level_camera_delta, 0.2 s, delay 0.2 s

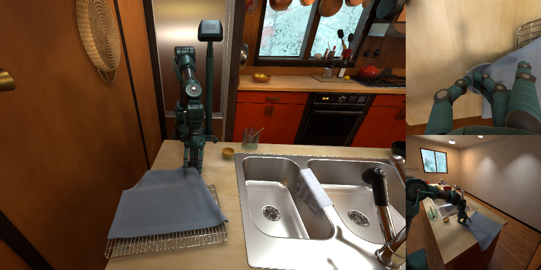R -36 569 695, -1 100 -9, -11 -9 -99, 1, tips 0 -13 145, 35 88 141, 12 6 147, -12 6 148, -35 81 144. Camera 1552, 0 52 85, 100 0 0

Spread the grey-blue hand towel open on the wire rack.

R501494500501500500499t500515493i500495503m500488495r500487494l500497501
